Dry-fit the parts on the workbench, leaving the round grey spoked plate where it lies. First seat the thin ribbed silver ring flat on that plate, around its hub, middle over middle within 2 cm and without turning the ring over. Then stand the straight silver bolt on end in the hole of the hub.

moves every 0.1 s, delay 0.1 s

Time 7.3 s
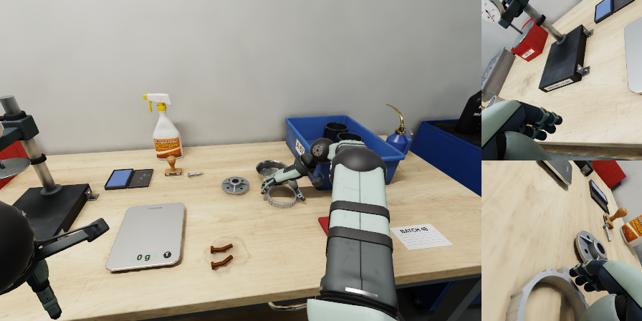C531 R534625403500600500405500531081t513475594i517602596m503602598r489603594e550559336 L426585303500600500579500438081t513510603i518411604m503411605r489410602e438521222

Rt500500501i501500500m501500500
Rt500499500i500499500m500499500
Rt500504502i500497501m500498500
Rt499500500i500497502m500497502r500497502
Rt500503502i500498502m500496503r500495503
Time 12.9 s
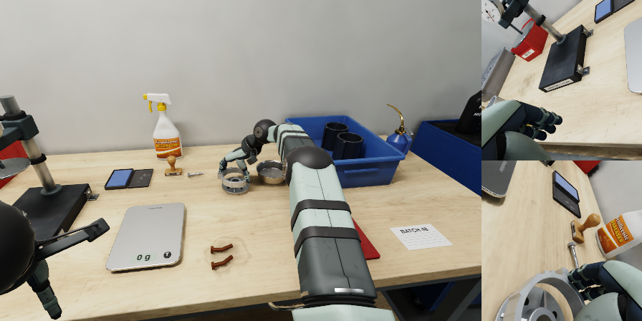C531 R496615418500600500412500547081t513488602i518591602m503590605r489590603e530560340 L426585303500600500579500438081t513510603i518411604m503411605r489410602e438521222

R500504499t497517502m500487501r501495501
R500510501
R501512500
R501509498
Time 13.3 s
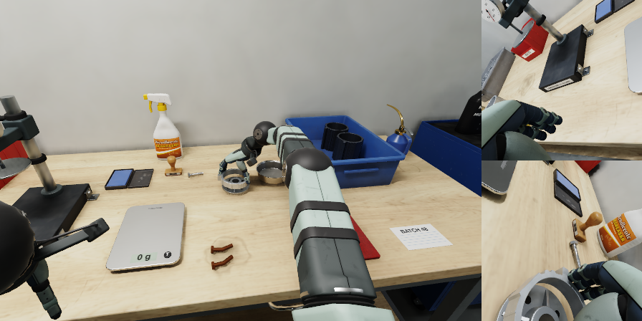C531 R496618419500600500412500547081t513488603i518591602m503590605r490590602e530562341 L426585303500600500579500438081t513510603i518411604m503411605r489410602e438521222

R500504497
hold
hold
hold
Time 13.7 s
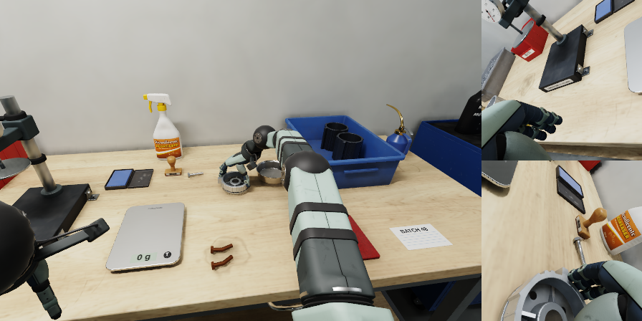C531 R496620419500600500412500547081t513488603i518592602m503590605r490590602e530563342 L426585303500600500579500438081t513510603i518411604m503411605r489410602e438521222

Rt497511502i500490503m501490501r500495501
Rt499504501i500497501m500497501r500498500
Rt500499500i500501500m500501500r500501500
Rr500501500
Ri500501499m500501499r500501500
Rt500501501m500501499r500501499
Rt500499500i500503498m500503498r500503498
Rt500496498i500508495m500506496r500507496
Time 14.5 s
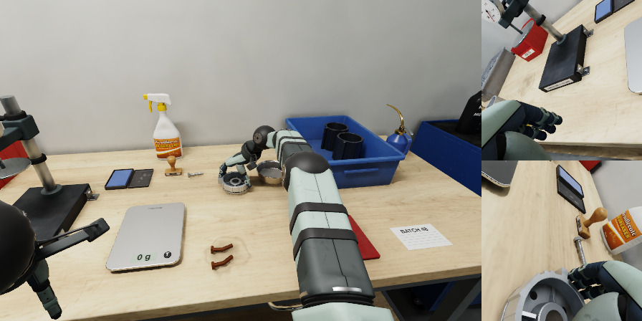C531 R496620419500600500412500547081t513485602i518593601m503592604r490591602e530563341 L426585303500600500579500438081t513510603i518411604m503411605r489410602e438521222

Rt502490494i500511493m500509494r500509494
Rt503490493i500511492m500510493r500510494
Rt501494495i500507495m500506496r500506496
Rt498499498i500502498m500502499
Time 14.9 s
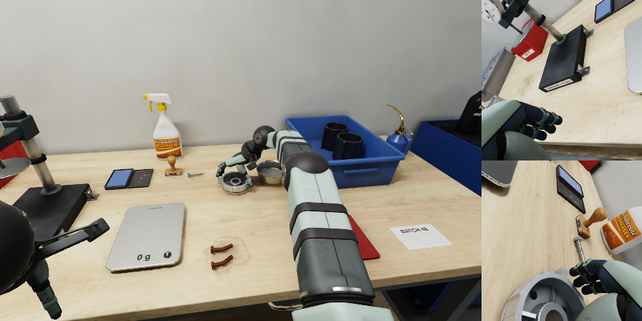C531 R496620419500600500412500547081t515476596i518605594m503602597r489602595e530563341 L426585303500600500579500438081t513510603i518411604m503411605r489410602e438521222

R500498497i500499500
R500492497i500498502
R500484497i500498502
R500478497i500498503
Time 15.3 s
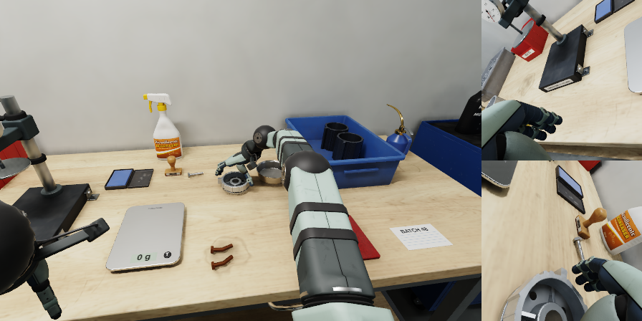C531 R496619419500600500412500547081t513476595i518606593m503603597r489603594e530563341 L426585303500600500579500438081t513510603i518411604m503411605r489410602e438521222

R501476497i500497502
R501480497
R500486497
R500493497
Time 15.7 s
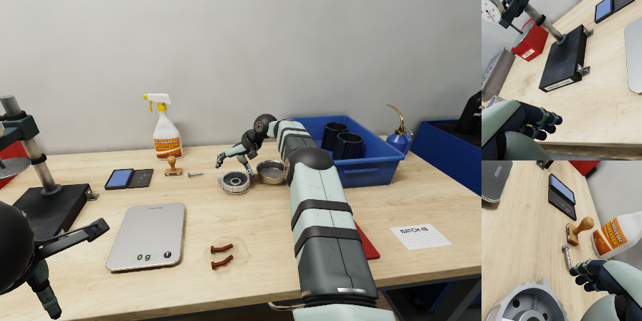C531 R496611419500600500412500547081t513476595i518602596m503603597r489603594e530560341 L426585303500600500579500438081t513510603i518411604m503411605r489410602e438521222

hold
hold
hold
Rt500502502i499498502m500494502r500498501
Rt502505504i497494505m500471502r499484504
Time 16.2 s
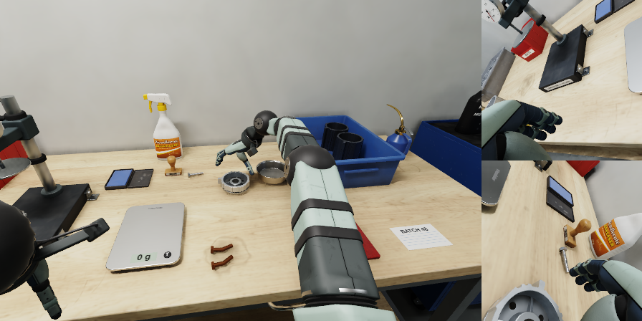C531 R496609419500600500412500547081t513476595i518602596m503603598r489603594e530559340 L426585303500600500579500438081t513510603i518411604m503411605r489410602e438521222

Rt500509506i496490506m501443485r500446496
Rt500511506i496489506m502444468r502436474
Rt501509504m501465465r503452459
Rt500506502i499496502r502481469
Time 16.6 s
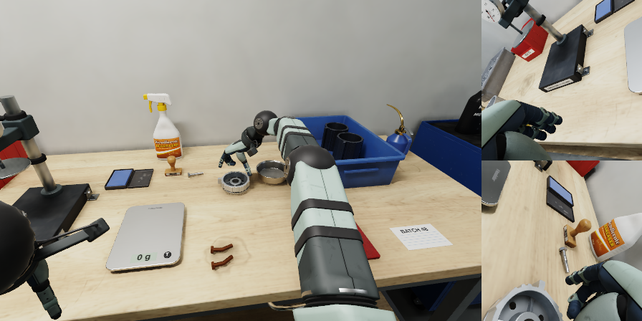C531 R496609419500600500412500547069t513486602i513592603m504543578r490543582e530559340 L426585303500600500579500438081t513510603i518411604m503411605r489410602e438521222

hold
Rm500499497r500499494
R499499498t499507502i500498501r500500495
R493500500502504501500t500510502i500495502
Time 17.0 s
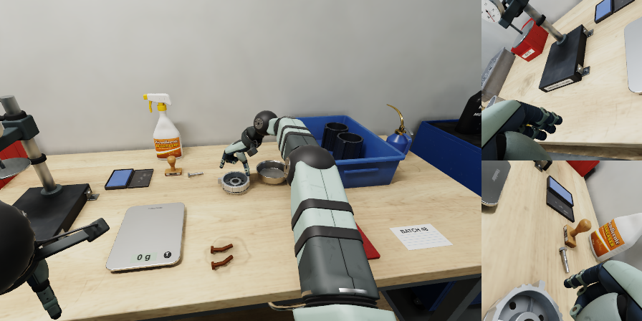C531 R496609419500600500412500547060t513490603i513589604m505536563r491533558e530559340 L426585303500600500579500438081t513510603i518411604m503411605r489410602e438521222

R486501502504508502500t500512501i500492501
R477501503506512502500t500512500i500490501
R472503505507516502500t500510500i500490500
R470503506507518503500t500510500i500490500
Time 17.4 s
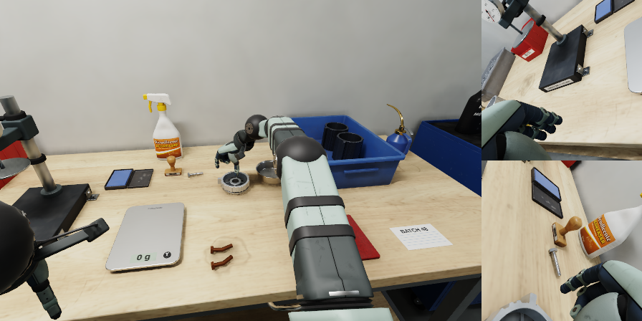C531 R489610421498600506419495559041t513504605i513579605m505536563r491534555e525554338 L426585303500600500579500438081t513510603i518411604m503411605r489410602e438521222

R470503507508518503500t500510500i500489500
R471504508508517503500t500511500i500489500
R470504507508517503500t500509500i500489500
R469504507508518503500t500507500i500489500
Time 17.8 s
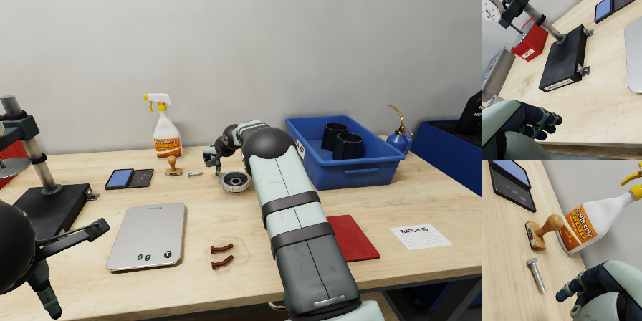C531 R476612426497598517438484577022t513516605i513566605m505536563r491534555e511548334 L427585303500600500579500438081t513510603i518411604m503411605r489410602e438521222

R469503507508517503500t500503499i500493499m500500499
R471503506507516503500t500499500i500499500m501500500
R474503506506514503500t500501500i500498500
R480502504505511502500t500507499i500493499m500500499r500500499
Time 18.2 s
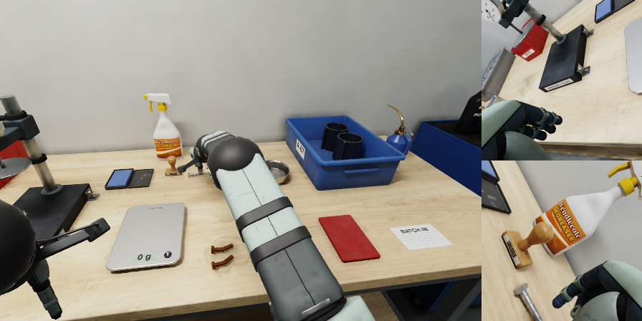C531 R463614430498596528459474587015t513520604i513559605m505536562r491534555e498551331 L427585303500600500579500438081t513510603i518411604m503411605r489410602e438521222

R487501502504508501500t500501500i500499500m500501500r501500500
R494500500t500504499i500496499
R498499498t500498500i500502500m500500501r500500501
hold
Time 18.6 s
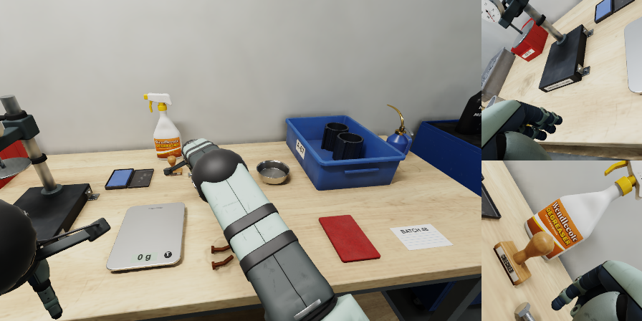C531 R458615432500595532468469590009t513524604i513554605m506537562r492534555e492555329 L427585303500600500579500438081t513510603i518411604m503411605r489410602e439521222

hold
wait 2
R501498499
hold
hold
